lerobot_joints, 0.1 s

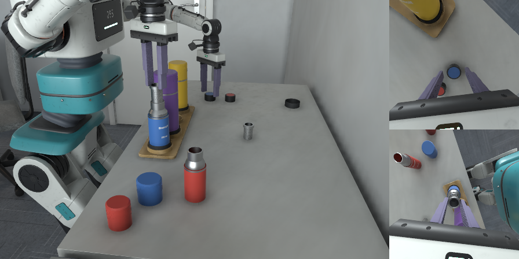R joints 120 33 -97 126 -64 83 30, 301 -93 216, 0 0 -100, -87 49 0, 38. L joints 79 75 -91 110 83 -80 -98, 398 376 37, 0 0 -100, -72 70 0, 69. Torso joints 304. Base. Camera 552 -970 501, -15 89 -43, 99 16 0
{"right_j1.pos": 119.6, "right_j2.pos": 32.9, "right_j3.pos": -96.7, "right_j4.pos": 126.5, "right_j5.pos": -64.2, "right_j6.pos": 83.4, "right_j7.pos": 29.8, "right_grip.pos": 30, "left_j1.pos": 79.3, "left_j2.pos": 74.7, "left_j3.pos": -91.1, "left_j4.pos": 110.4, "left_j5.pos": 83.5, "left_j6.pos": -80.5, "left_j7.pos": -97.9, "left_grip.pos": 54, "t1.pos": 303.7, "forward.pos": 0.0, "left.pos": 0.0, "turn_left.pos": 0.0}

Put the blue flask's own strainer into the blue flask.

{"right_j1.pos": 118.0, "right_j2.pos": 32.5, "right_j3.pos": -98.0, "right_j4.pos": 127.4, "right_j5.pos": -66.6, "right_j6.pos": 81.9, "right_j7.pos": 30.8, "right_grip.pos": 0, "left_j1.pos": 77.5, "left_j2.pos": 74.2, "left_j3.pos": -91.7, "left_j4.pos": 109.6, "left_j5.pos": 82.1, "left_j6.pos": -78.2, "left_j7.pos": -97.9, "left_grip.pos": 54, "t1.pos": 303.7, "forward.pos": -0.1, "left.pos": 0.0, "turn_left.pos": 0.0}
